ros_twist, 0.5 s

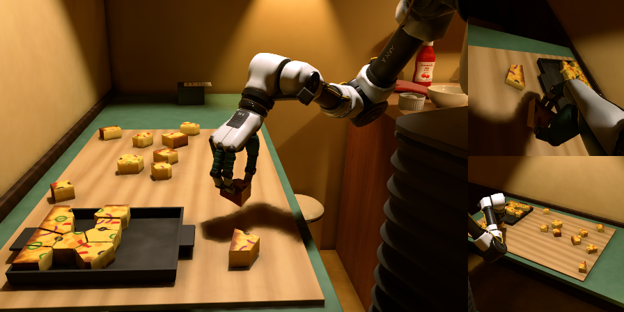R 368 -276 96, 0 0 -100, 93 36 0, 37, tips 15 19 124, 24 72 126, 6 71 125, -10 40 59, -21 39 53. Base. Camera 692 406 439, -39 -85 -36, -91 42 1

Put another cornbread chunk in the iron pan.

twist: {linear: {x: 0.055, y: -0.113, z: 0.000}, angular: {x: 0.00, y: 0.01, z: -1.21}}
gripper: {position: 0.023}
thumb: {thumb_x: 0.000, thumb_y: 0.000, thumb_z: 0.000}
index: {index_x: 0.000, index_y: 0.000, index_z: 0.000}
middle: {middle_x: 0.000, middle_y: 0.000, middle_z: 0.000}
ring: {ring_x: -0.002, ring_y: 0.002, ring_z: -0.001}
little: {little_x: -0.001, little_y: 0.002, little_z: -0.002}
cmd_vel: {linear: {x: 0.000, y: 0.000}, angular: {z: 0.000}}
